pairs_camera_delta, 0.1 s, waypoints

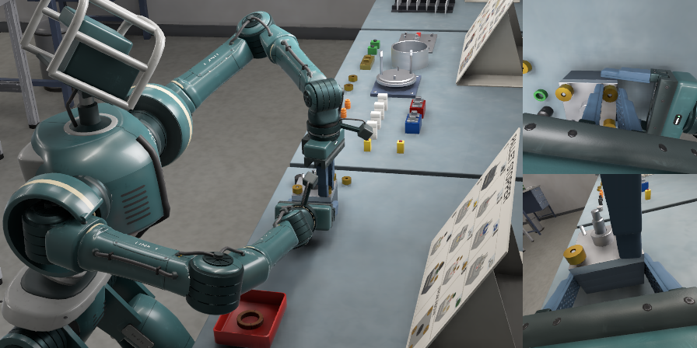R 109 67 1849, 24 -18 95, 97 5 -23, 84. L 135 28 1820, 6 88 46, -43 44 -79, 20. Base. Camera 943, -7 -89 -46

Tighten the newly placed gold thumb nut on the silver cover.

R: position x=-1 y=+0 z=-1 rotation rx=+0.0 ry=+0.3 rz=-0.1 grip=-10 | L: position x=+0 y=-1 z=-1 rotation rx=+0.2 ry=+2.7 rz=+1.4 grip=-20 | base forward=+0 left=+0 turn_left=+0.0
